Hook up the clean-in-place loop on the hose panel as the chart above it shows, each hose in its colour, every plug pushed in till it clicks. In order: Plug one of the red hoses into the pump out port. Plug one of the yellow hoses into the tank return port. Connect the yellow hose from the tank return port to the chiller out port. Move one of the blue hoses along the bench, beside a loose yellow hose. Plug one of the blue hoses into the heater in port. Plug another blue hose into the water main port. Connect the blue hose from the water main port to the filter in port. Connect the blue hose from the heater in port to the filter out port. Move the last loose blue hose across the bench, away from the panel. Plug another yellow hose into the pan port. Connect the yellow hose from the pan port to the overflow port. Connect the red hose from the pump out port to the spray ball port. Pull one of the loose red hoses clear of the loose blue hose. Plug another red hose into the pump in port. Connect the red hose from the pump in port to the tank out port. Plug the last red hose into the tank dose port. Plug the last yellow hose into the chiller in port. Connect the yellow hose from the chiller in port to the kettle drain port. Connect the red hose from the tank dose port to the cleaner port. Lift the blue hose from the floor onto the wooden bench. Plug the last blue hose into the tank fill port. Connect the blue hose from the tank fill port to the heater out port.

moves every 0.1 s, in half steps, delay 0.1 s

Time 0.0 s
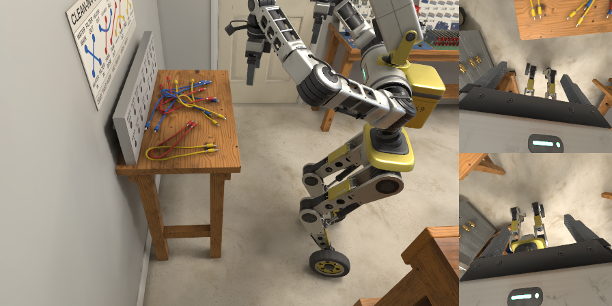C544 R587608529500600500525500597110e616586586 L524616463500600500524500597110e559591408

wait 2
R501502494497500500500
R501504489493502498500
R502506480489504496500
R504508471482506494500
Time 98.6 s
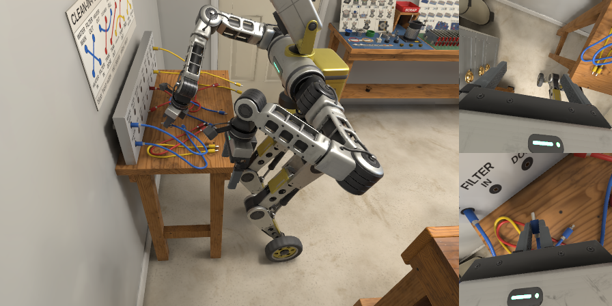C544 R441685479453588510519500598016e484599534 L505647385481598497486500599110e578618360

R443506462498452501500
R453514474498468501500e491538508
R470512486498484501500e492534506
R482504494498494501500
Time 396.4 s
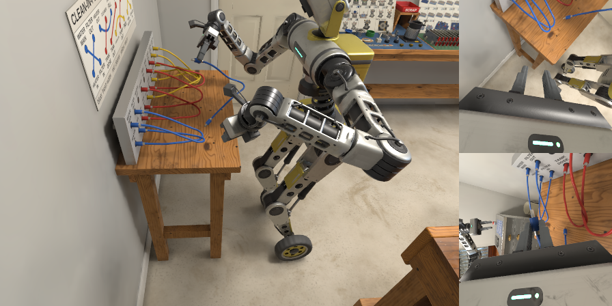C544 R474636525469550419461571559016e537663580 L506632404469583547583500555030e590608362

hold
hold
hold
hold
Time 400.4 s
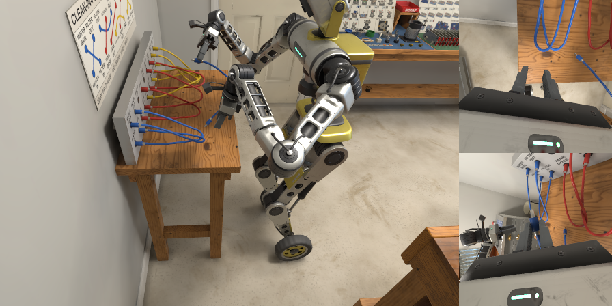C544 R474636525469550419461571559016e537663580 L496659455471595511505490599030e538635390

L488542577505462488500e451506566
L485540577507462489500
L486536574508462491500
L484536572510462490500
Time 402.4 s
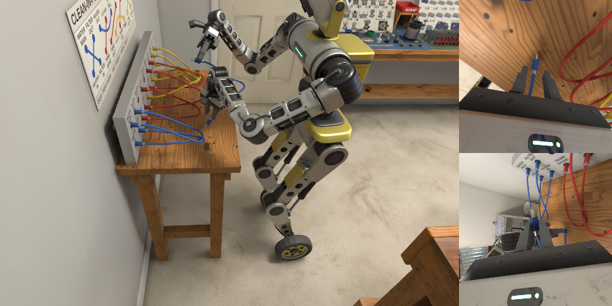C544 R474636525469550419461571559016e537663580 L486692506484598513426479564033e528650435

L496546511502498499495
L497526505
hold
hold
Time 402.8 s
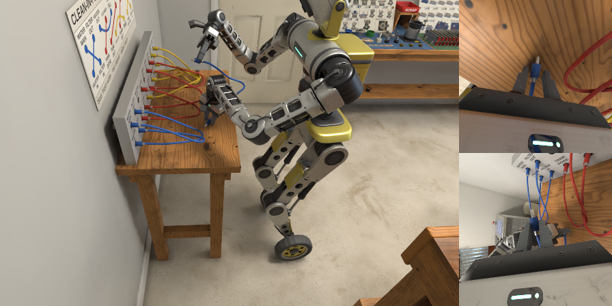C544 R474636525469550419461571559016e537663580 L486699507485598514426479564028e530652437

L502500499500500500471
hold
hold
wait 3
R482510507510504502500 L499474493
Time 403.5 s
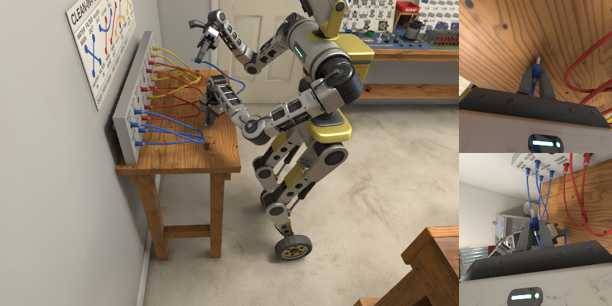C544 R474636525469550419461571559016e537663580 L486699507485598514426479564015e530652437

R466522512521508506500 L499446486
R453528515526512507500 L496428483498504501500e479472484
R449530516529514504500 L493426482495508504500e476466486
R446532516531514503500 L487430477489512506500e475462489
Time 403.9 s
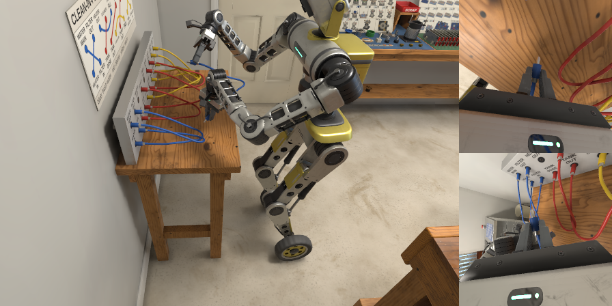C544 R467641528462561430463559571016e534659582 L485687504484598513427479565015e526647433

R446532516531514503500 L480438472485518510500
R449530516533516502500 L477448472483522514500
R450528518531516500500 L474458475484524516500
R449530516532516497500 L474462478484524516500
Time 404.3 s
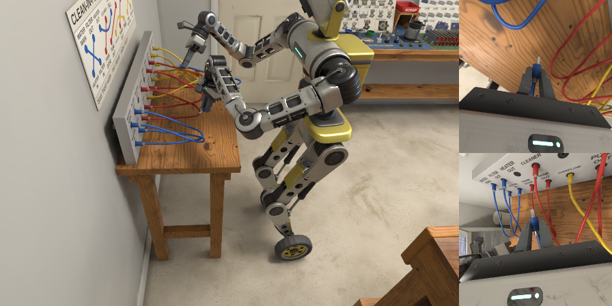C544 R455648532455575451471540587016e527654582 L481674498477597505438481577015e522639431

R447534515532516497500 L472462479486522517500
R445536512532516495500 L471462477487522519500
R443538506532516492500 L473462476487524519500
R438540500532516492500 L475462479488524517500
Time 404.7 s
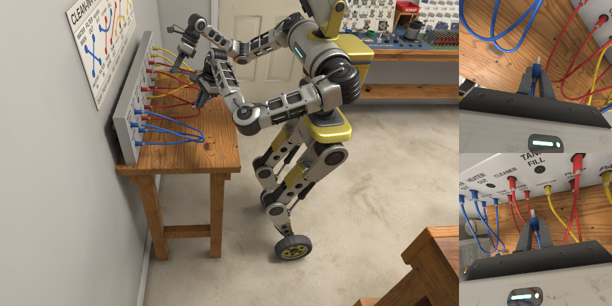C544 R444655535454585475483519597016e519648577 L475666493464593500455483588015e519633428

R435540496529516492500 L475462479490524519500
R439532495521510493500 L475462482491524520500
R448522493513506497500 L474462480491522520500
R462512495 L475464482492522519500
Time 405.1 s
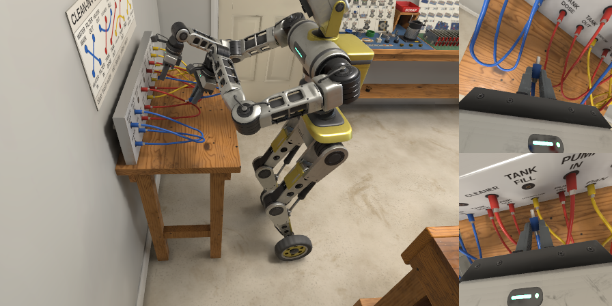C544 R430663534458591496493501600016e510642567 L469658489451587501474485595015e519628422

R478504495 L479468484494520518500
R489500499 L487482490496514511500
R492500499 Le500490490
R492500499
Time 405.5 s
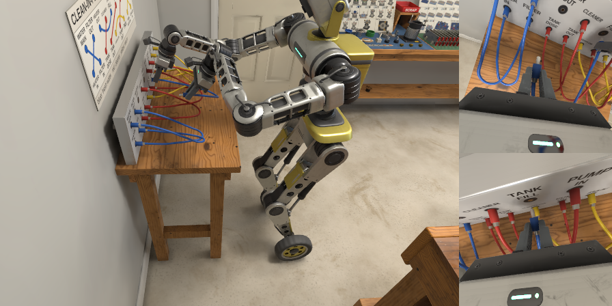C544 R426664534458591498494500600016e509641565 L466653486443582504487486598015e519626418

R494500499
R497500500
hold
hold
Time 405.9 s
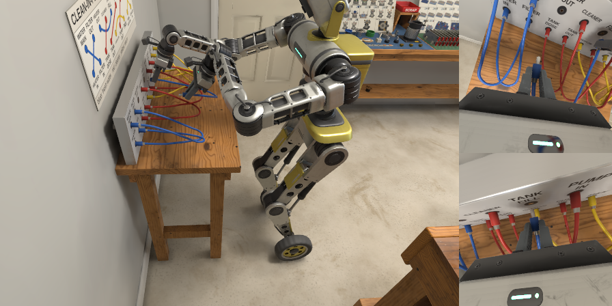C544 R425664533458591497494500600016e508640564 L466653486443582504487486598015e519625418

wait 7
R496500501500500497500
R493500501501500494500
R492498499
R490498500
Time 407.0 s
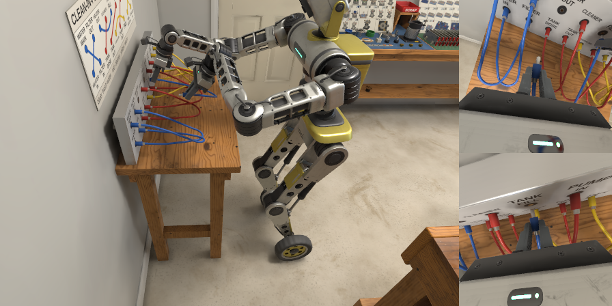C544 R424664534460592498494500600016e507638563 L466653486443582504487486598015e519625418

R490498500
R490500500
R489498499
R487498500
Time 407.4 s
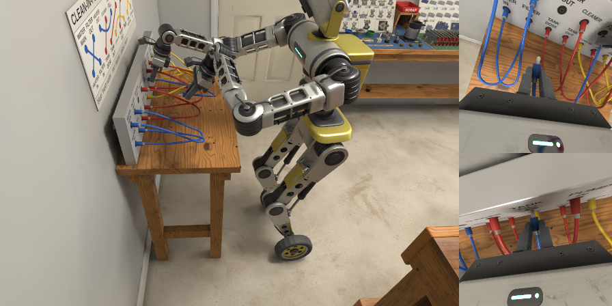C544 R421664534460592498494500600016e506637561 L466653486443582504487486598015e519625418

R484500500500500500500
R482500500
R482500500 L500500500
R483502498
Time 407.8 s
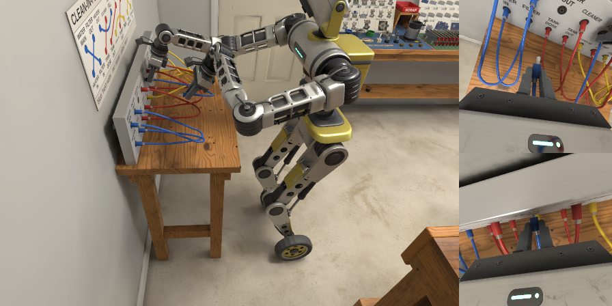C544 R419664533461592497493500600016e504634559 L466653486443582504487486598015e519625418

R483502498
hold
hold
hold
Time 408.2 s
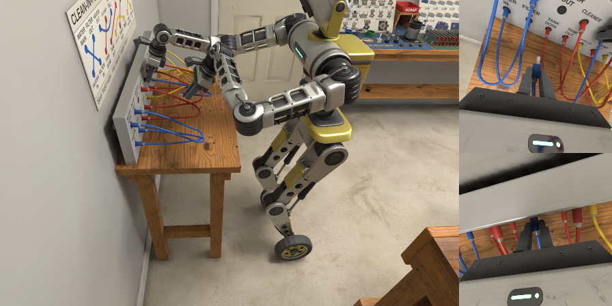C544 R418664533461592498494500600016e504634558 L466653486442582504487486598015e519625418

R497500500
R503502500
R504502499
hold
R504500499
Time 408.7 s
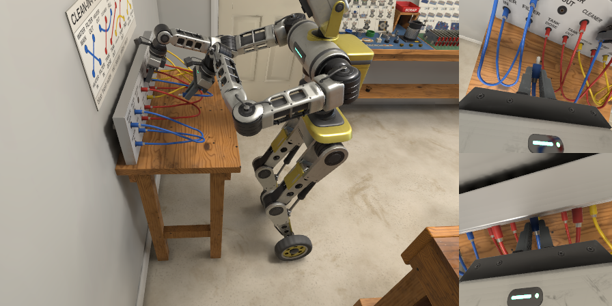C544 R418664533460592498494500600016e505635559 L466653486443582504487486598015e519625418

hold
hold
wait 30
R504500499500498497515
R504496499
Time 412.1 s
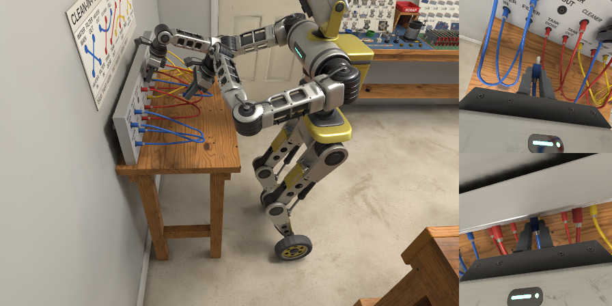C544 R418664533460592497493500600029e505635559 L466653486443582504487486598015e519625418

R514472501500500500500
R525446502
R538426505
R545418507
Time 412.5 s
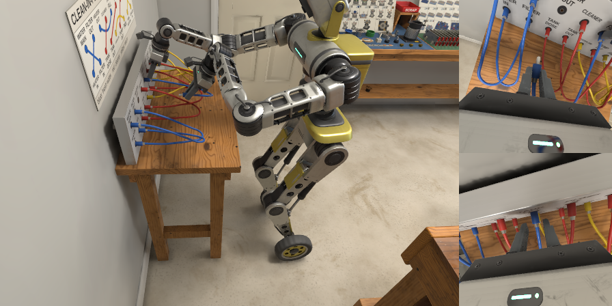C544 R423654534460592497493500600031e505634562 L466653486443582504487486598015e519625418

R557420523500500503500
R570432544498500507508
R577460566499500511500e542524582
R579484580500500516509e564518616
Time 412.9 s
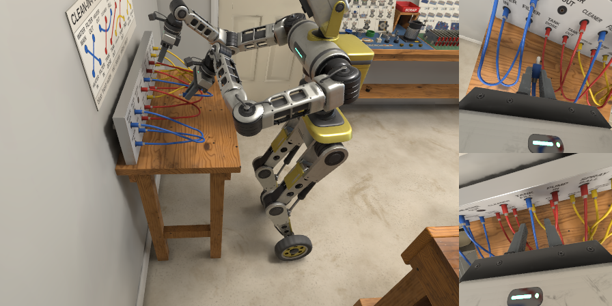C544 R437640542455589497493500600039e510636574 L466653486443582504487486598015e519625418

R581498586498500517500e585502638
R584500586498500517506e601498629
R583502582497500515500
R579504577497500515506e621484600
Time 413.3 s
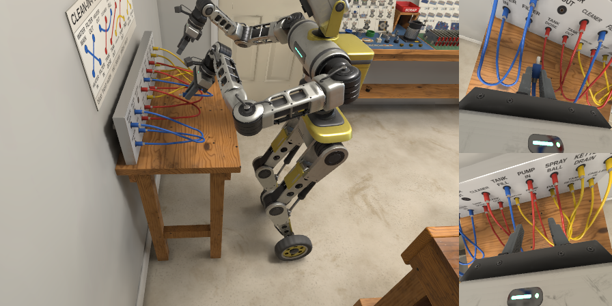C544 R455639560443582496494500600050e530637600 L466653486443582504487486598015e519625418

R566504568499500514500e620456593
R550500552500500510500e601450570
R539498541501498507500e575486534
R535500539499498508500e557536503
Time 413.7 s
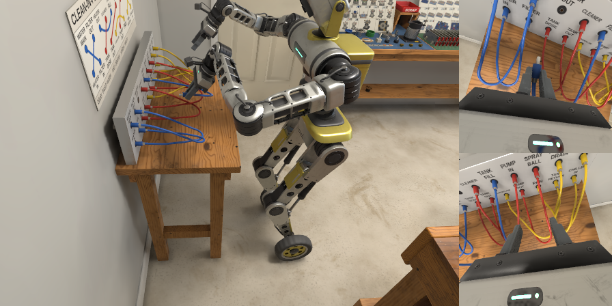C544 R467639572436577495493500600056e552630614 L466653486443582504487486598015e519625418

R537502545499500508504e551570484
R542502551499502508500
R537502545501502507500
R522502526
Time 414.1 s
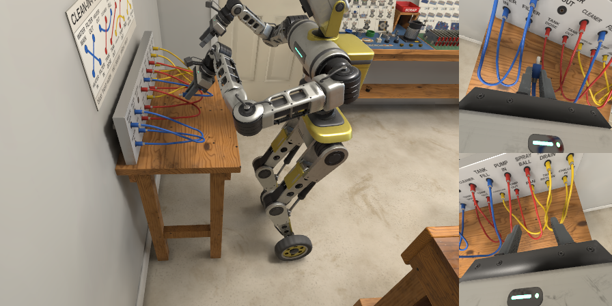C544 R475640581431572495493500600060e563644611 L466653486443582504487486598015e519625418

hold
hold
hold
hold
hold
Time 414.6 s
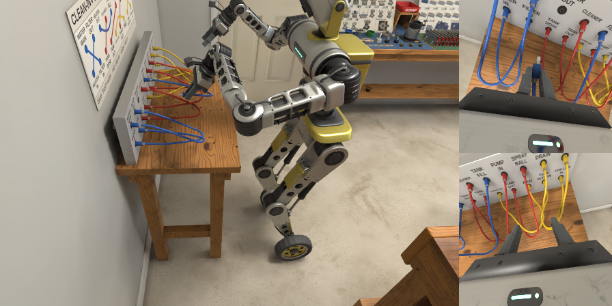C544 R476640582431572496493500600060e564645610 L466653486443582504487486598015e519625418

B506500500
B520500500
B535500500
B541500500
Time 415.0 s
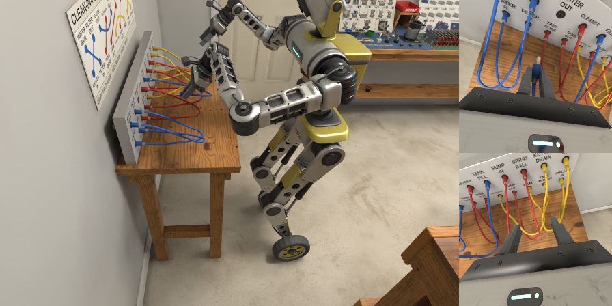C544 R469639581431572496493500600060e557645609 L458652485442582504487486598015e511625417

L497502500502500499500 B534500500
R501498502498500501500 B519500500
L506496501
hold
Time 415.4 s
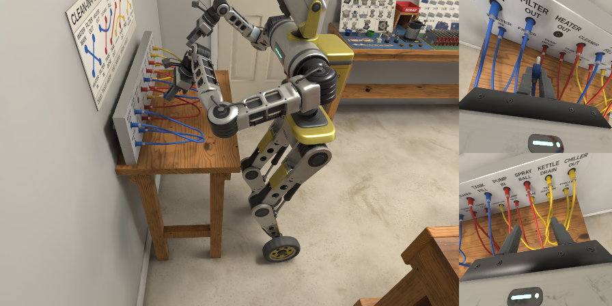C544 R458640580431572495493500600060e547645607 L448653484443582504487486598015e502625415

hold
hold
hold
hold
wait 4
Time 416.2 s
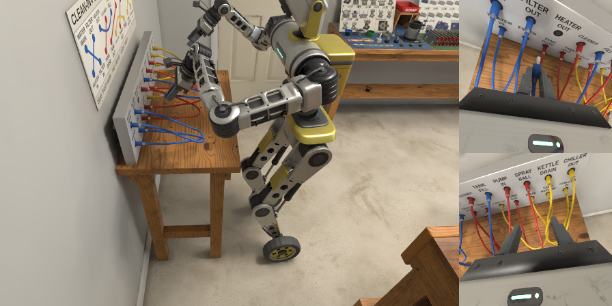C544 R459640580431572495493500600060e547645607 L449653484443582504487486598015e502625415

L479514512496502498500
L456528528489506496500
L439538540485508497500
L436542542485508497500
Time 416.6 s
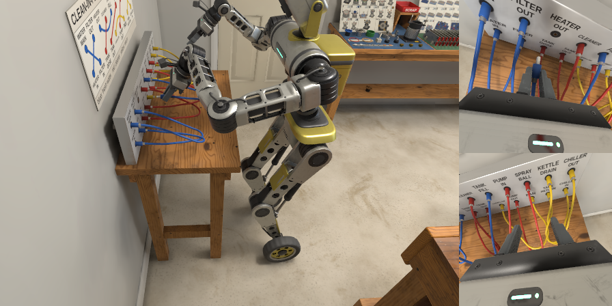C544 R459640580431572495493500600060e547645607 L441658489445583500490493599015e500625424

L441540533487508497500
L451532522492506499500
L465520511
L477506503
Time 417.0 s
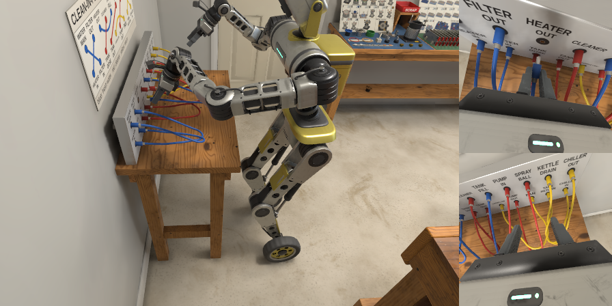C544 R459640580431572495493500600060e547645607 L430665494446584497493500600015e499624435

L486500499500500500500
L490500500
L492500499
hold
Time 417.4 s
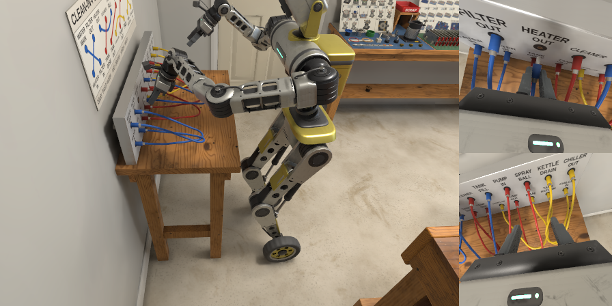C544 R459640580431572495493500600060e547645607 L428665494446584496493500600015e499624437

L497500500
hold
L500500500
hold
hold
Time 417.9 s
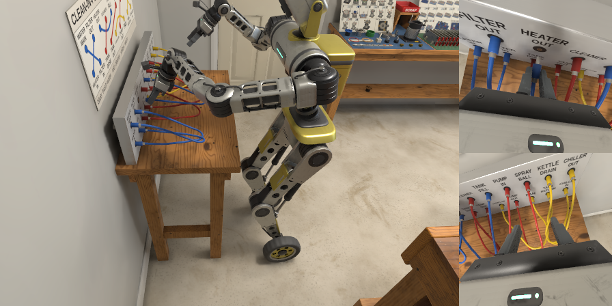C544 R459640580431572495493500600060e547645607 L427665494446584496493500600015e499624437

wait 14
L493498498499500496500
L486498496499500493500
L486498499499502493500
L489498499
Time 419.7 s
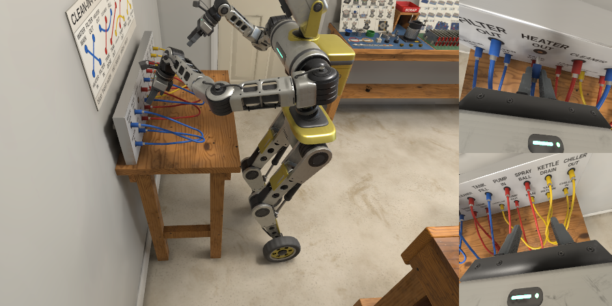C544 R459640580431572495493500600060e547645607 L426665493449586496493500600015e499622440

L489496499500500500500
L489498499
L487498497
L486498496
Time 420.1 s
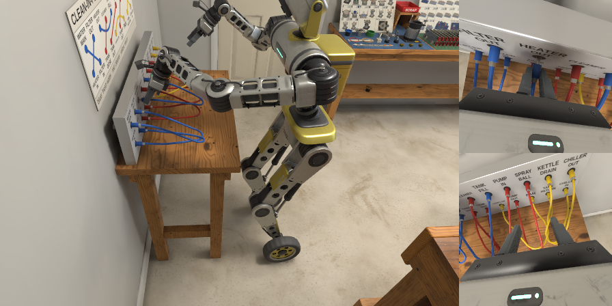C544 R459640580431572495493500600060e547645607 L423665493450586496493501600015e499621442

L482498497
L480498498
L482498497
L479498497
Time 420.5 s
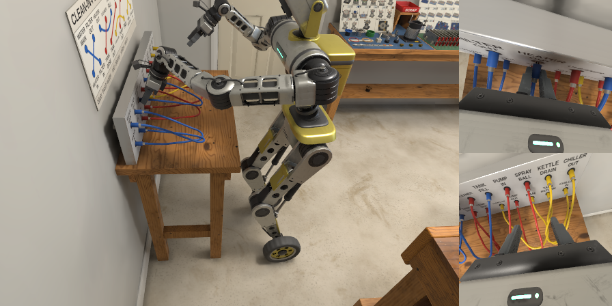C544 R459639580431572495493500600060e547645607 L421665493451587496493501600015e499620445

hold
hold
L495498497
L502498499
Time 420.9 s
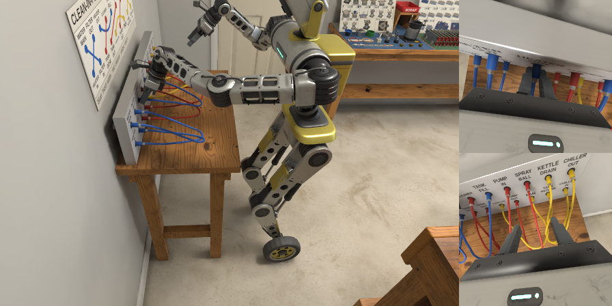C544 R459639580431572495493500600060e547645607 L420665493451587496493501600015e499620445

hold
hold
hold
hold
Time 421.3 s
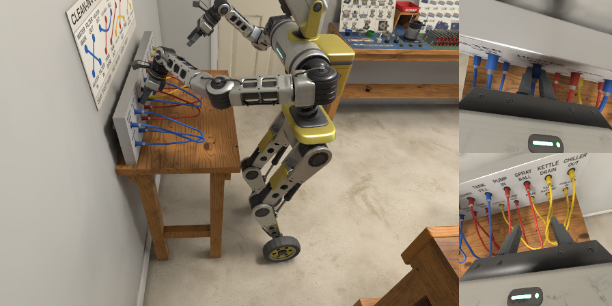C544 R459640580431572495493500600060e547645607 L420665493449586496494500600015e499621444

hold
hold
hold
L502500499500500500515
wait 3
L506492501
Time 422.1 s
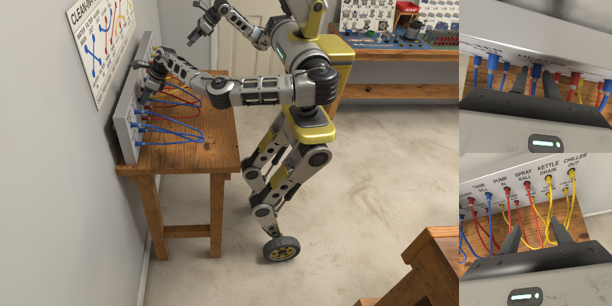C544 R459640580431572495493500600060e547645607 L420665493449586496494500600030e499621444

L520466502
L535438502
L548418505
L561414502500502503505
